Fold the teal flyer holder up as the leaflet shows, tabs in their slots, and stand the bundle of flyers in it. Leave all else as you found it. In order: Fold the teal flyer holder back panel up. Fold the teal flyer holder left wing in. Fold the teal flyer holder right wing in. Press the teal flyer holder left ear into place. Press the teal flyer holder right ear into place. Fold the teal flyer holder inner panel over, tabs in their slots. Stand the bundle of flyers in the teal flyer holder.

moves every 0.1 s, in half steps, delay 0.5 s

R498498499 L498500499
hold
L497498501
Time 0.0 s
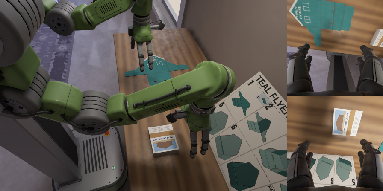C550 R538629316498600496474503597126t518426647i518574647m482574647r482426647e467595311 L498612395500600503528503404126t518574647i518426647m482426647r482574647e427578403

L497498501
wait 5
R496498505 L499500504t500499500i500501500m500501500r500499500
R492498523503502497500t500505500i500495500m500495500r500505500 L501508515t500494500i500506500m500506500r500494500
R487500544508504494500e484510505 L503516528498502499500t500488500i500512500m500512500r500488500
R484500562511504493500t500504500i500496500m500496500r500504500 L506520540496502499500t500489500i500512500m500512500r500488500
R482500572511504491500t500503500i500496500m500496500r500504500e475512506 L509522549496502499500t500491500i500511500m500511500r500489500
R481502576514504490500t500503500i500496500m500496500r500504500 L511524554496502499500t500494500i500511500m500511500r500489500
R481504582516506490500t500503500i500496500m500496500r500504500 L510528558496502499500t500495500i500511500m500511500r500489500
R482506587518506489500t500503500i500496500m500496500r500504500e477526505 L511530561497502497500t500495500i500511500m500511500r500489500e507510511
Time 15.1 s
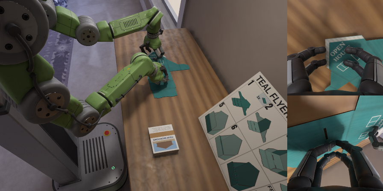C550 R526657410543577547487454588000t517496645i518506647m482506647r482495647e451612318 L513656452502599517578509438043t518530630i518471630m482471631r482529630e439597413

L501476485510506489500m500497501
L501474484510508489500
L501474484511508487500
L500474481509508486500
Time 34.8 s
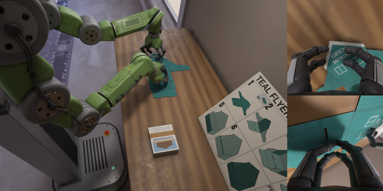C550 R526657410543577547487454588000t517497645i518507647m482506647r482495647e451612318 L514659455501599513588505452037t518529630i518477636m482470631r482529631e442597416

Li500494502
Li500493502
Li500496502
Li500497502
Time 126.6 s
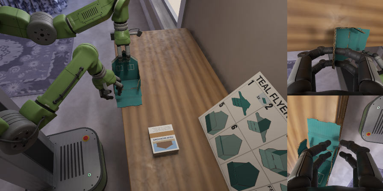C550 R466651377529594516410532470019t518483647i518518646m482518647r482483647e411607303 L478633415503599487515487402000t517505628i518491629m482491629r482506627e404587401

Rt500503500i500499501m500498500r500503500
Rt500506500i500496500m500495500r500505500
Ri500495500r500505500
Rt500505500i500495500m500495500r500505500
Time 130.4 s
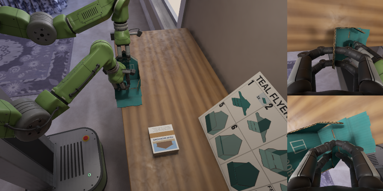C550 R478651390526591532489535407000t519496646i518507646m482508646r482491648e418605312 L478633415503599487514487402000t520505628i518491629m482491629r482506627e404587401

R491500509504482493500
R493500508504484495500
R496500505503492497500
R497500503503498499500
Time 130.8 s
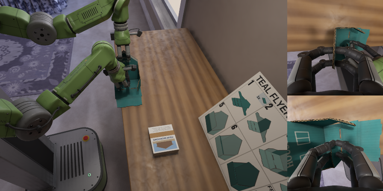C550 R478651393523590537511535407000t519496646i518507646m482508646r482490648e419605312 L478633415503599488514487402000t520505628i518491629m482491629r482506627e404587401

hold
hold
R499498496501508503500t500508496i500487494r500518491
R501498490501516504500t500500498i500496497m500493496r500509494
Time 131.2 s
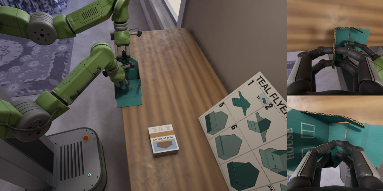C550 R477651395522589541525535410000t519496646i518507646m482509646r482491648e418605311 L478633415503599488514487402000t520505628i518491629m482491629r482506627e404587401

R503496486502520507500t500485500i500512500m500510499r500492498
R501492484501522509500t500475501i500523501m500521501r500480499
R501490484499524508500t500477501i500523502m500523501r500477500
R501492484499526508500m500518501r500484501
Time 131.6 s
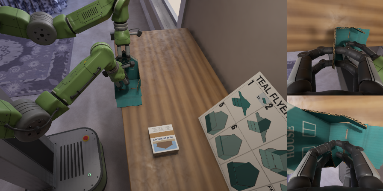C550 R477651395522589541525535410000t519496646i518507646m482509646r482491648e418605311 L478633415503599488514487402000t520505628i518491629m482491629r482506627e404587401

R499490483501528509500m500507500r500493500
R497486484501530509500m500501500
R496482486501530509500
R494480487501530509500 Lt498487490i501520486m501522484r501483488
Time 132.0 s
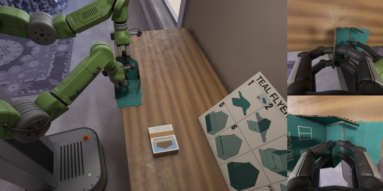C550 R477650392523590538510536407027t518477647i518521646m482521646r482480647e418605311 L478633415503599487514487402000t520505628i518491629m482491629r482506627e404587401

R492480487501532509500
R490478486501532509500
R489480484501532509500
R489486484503534509500
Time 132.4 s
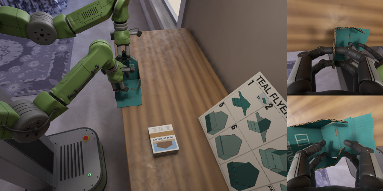C550 R477648389525591533488537408045t518469646i518530647m482532647r482469647e417605310 L478633415503599487514487402000t520505628i518491629m482491629r482506627e404587401

R485490482503534509500
R483492482503534509500
R481494481503534509500
R481494481503534509500
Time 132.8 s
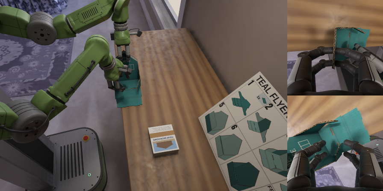C550 R475643386526592529464537414045t518469646i518531647m482531647r482469647e416604309 L478633415503599487515487402000t517506629i518491629m482491629r482506627e404587401

R483494482503534509500
R484498484503532509500
R484502486502532507500
R483504488503532505500
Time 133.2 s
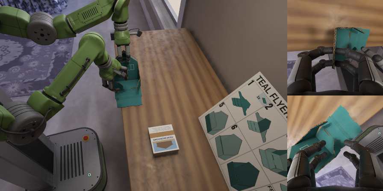C550 R471641382526593524440536428045t518469646i518531647m482531647r482469647e415604307 L478633415503599487515487402000t517506629i518491629m482491629r482506627e404587401

R484506491504530506500
R487508489504528506500
R488510492504526506500
R489514494503524505500
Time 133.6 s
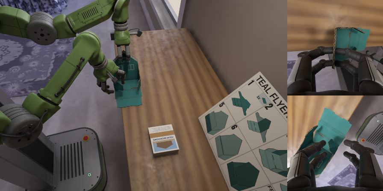C550 R468641378526595520422533447045t518469646i518531647m482531647r482469647e413605305 L478633415503599487515487402000t517506629i518491629m482491629r482506627e404587401

R495516496503520505500
R499522497503516503500
R499536502502510501500
R499546504
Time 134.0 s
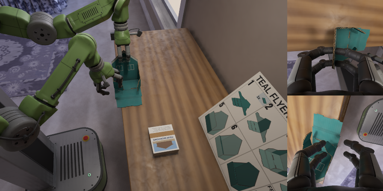C550 R464642376526595517410530468045t518469646i518531647m482531647r482469647e411605303 L478633415503599487515487402000t517506629i518491629m482491629r482506627e404587401

R499530502
hold
R499500497
hold
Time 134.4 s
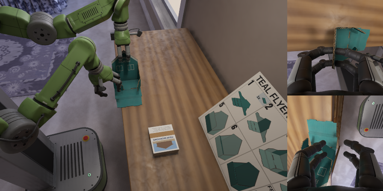C550 R463647376526595515406528482045t518469646i518531647m482531647r482469647e411607302 L478633415503599487515487402000t517506629i518491629m482491629r482506627e404587401

R500500500
R503500505
R506500508
R509502509
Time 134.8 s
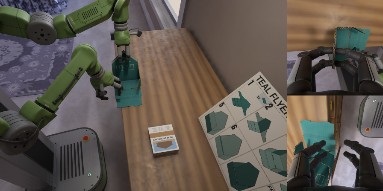C550 R463652376526595515406528482045t518469646i518531647m482531647r482469647e411607302 L478633415503599487515487402000t517506629i518491629m482491629r482506627e404587401

R513502511500502500500
R516500514
R516500516502502501500
R516500516502504501500
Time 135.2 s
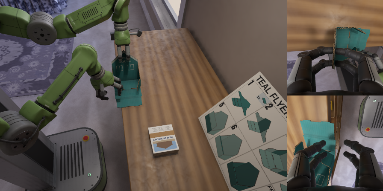C550 R464652377526595515406528482045t518469646i518531647m482531647r482469647e411607303 L478633415503599487515487402000t517506629i518491629m482491629r482506627e404587401

R516502516502504501500
R513502519503504503500
R508502521505504504500
R501504522505504504500
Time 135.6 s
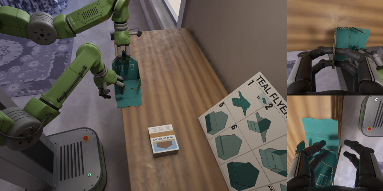C550 R467653380526595515406528483045t518469646i518531647m482531647r482469647e414607307 L478633415503599487515487402000t517506629i518491629m482491629r482506627e404587401

R496504520505504504500
R491502516505504504500 Lt502486490i500520487r500484489
R487500513503504503500r500501500
R486500510503504503500
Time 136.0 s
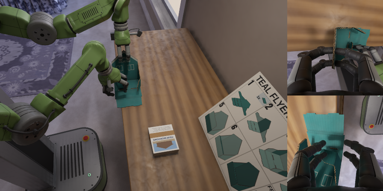C550 R470653384524596516404526487045t518469646i518531647m482531647r482469647e417607311 L478633415503599487515487402000t517506629i518491629m482491629r482506627e404587401

R487500508r500501499
R491500503502502501500
hold
hold
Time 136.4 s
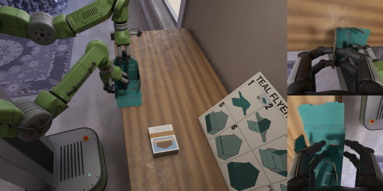C550 R469654388522596518403524491045t518469646i518531647m482531647r482468647e417607312 L478633415503599487515487402000t518505629i518491629m482491629r482506627e404587401

Rr500502500
Rt500502500i500497500m500497500r500500501
R496500501t500508500i500491500m500491500
R493500502502500501500t500512500i500488500m500488500r500499500
